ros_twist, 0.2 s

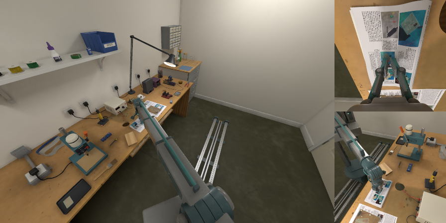R 851 132 15, -3 -3 -100, 76 65 -4, 12. Base. Camera 34 143 816, 72 -24 -66, -32 -95 0

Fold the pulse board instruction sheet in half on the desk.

twist: {linear: {x: 0.001, y: 0.001, z: -0.003}, angular: {x: 0.12, y: -0.10, z: 0.00}}
gripper: {position: 0.019}
cmd_vel: {linear: {x: 0.000, y: 0.000}, angular: {z: 0.00}}
